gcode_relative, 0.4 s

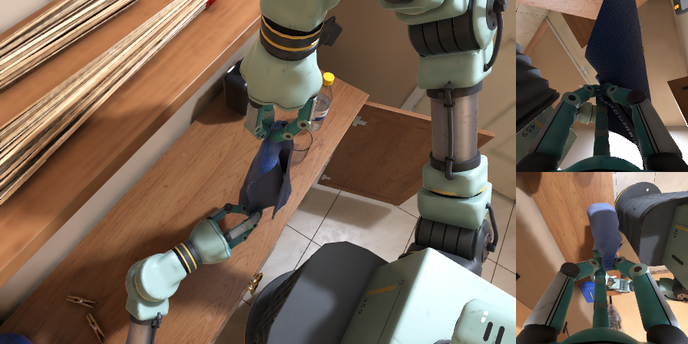R 391 -126 1246, 1 5 -100, -77 64 2, 0, tips 0 -5 147, 6 11 146, -7 0 146. L 379 -84 973, -32 -93 -17, 95 -33 -1, 1, tips 0 9 148, 4 -6 148, -7 -5 148. Camera 283 103 1615, 20 -39 -90, -83 -55 5

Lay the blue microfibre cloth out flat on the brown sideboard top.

T1 G91 G1 X-1.5 Y-1.2 Z-3.3 A0.0 B0.0 C0.0 S50.4
T2 G91 G1 X-1.9 Y9.9 Z3.6 A1.0 B-0.5 C0.5 S55.3
T2 M100 (index) 1.0 0.1 0.2
